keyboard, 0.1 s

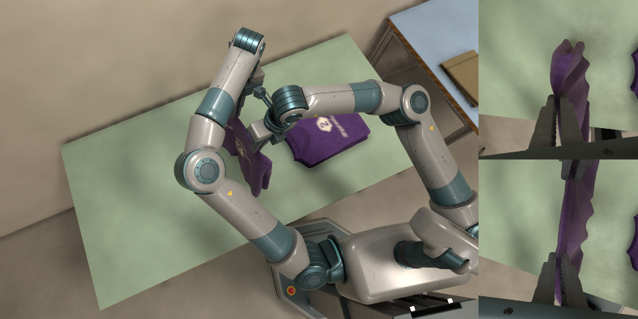R 25 837 333, -28 96 -3, 85 26 46, 8. L -42 838 457, -18 96 -22, 85 26 46, 7. Base. Camera 1234, -3 94 33, 100 3 0

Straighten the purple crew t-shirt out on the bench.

R> a1 x1 L> a1
